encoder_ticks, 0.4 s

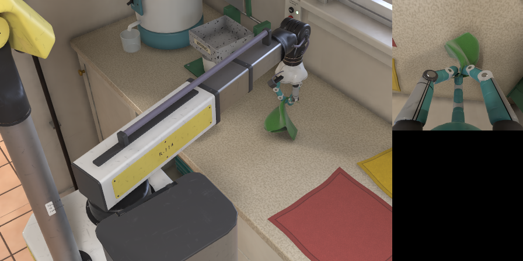R joints 77 118 118 0 -90 -56, 202 -660 1034, 0 0 -100, 93 -36 0, 5, tips 0 -8 146, 9 8 148, -9 8 147. Torso joints 800. Camera -737 270 2114, 63 -39 -67, -57 -82 -6
2925,118,118,2050,1027,1410,5,0,-8,146,9,8,148,-9,8,147,800

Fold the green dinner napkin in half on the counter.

2917,99,99,2050,1027,1419,0,0,-2,143,9,5,147,-9,6,147,799
